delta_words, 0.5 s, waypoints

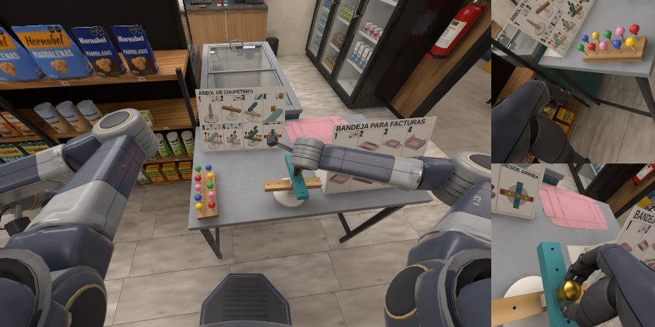R 190 523 378, -1 100 0, 55 0 84, 24, tips 14 27 124, 24 67 125, 5 66 125, -10 42 56, -22 42 51. L -438 497 226, 0 100 -1, -55 -1 -84, 96, tips 15 12 123, 21 -106 124, 4 -106 125, -13 -107 122, -28 -104 102. Base. Head 0 52. Camera 1520, 0 79 61, 100 0 0

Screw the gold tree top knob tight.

R right 0 cw 5 close 15t503515496i499492498m500492497r500500501l501500501 L right 0 tipaway 0t500500500 B500500500
